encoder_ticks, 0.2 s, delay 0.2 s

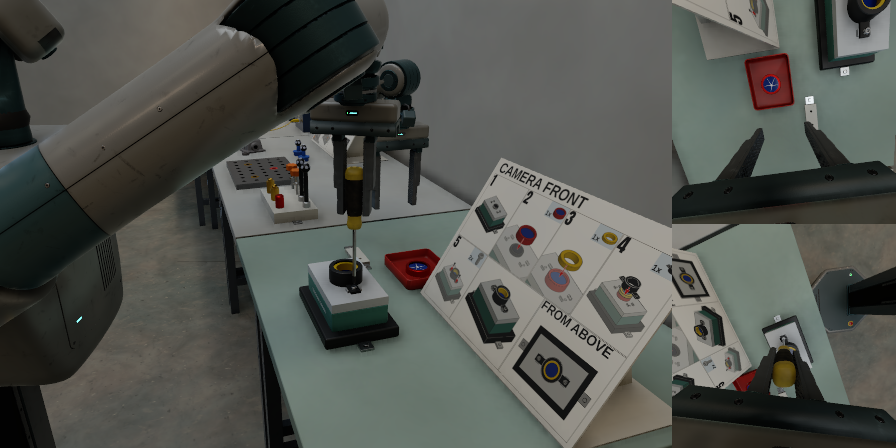R joints 123 2 -97 88 -57 86 8, 508 111 230, 0 -1 -100, -96 27 0, 29. L joints 103 56 -89 93 98 -101 -37, 616 397 137, 0 0 -100, -97 -26 0, 75. Torso joints 604. Base. Camera 449 -659 511, 3 93 -37, 100 -4 -1
3443,2069,941,3050,1397,3028,2142,29,3217,2680,1037,3109,3159,899,1632,75,604,0,0,2048

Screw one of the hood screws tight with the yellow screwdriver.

3363,2075,1047,3047,1313,3115,1471,20,3218,2680,1037,3108,3159,898,1632,75,603,0,0,2048
